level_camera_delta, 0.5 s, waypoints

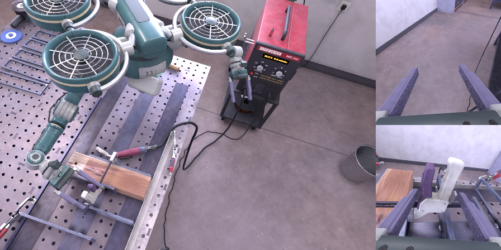R -257 940 229, 84 34 -43, -43 -8 -90, 80. L 367 935 714, 20 51 -84, -97 -4 -26, 80. Camera 1071, 9 86 50, 99 -11 0

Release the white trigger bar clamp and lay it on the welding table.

R500500500500500500462 L500500500
